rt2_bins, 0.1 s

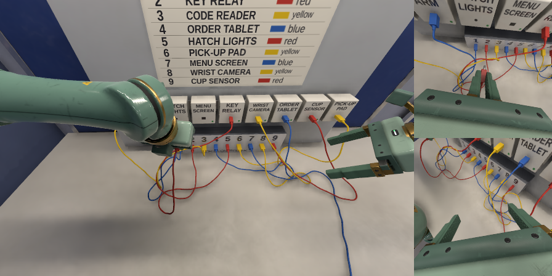R 392 -324 212, 35 54 -77, 83 -55 0, 108. L 459 60 199, 48 -9 -87, -19 -98 -1, 11. Base. Head -3 44. Camera 171 -5 501, 72 -4 -70, -5 -100 0

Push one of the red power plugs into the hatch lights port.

0 128 128 128 128 128 128 5 138 131 128 128 127 136 255 128 128 128 128 128
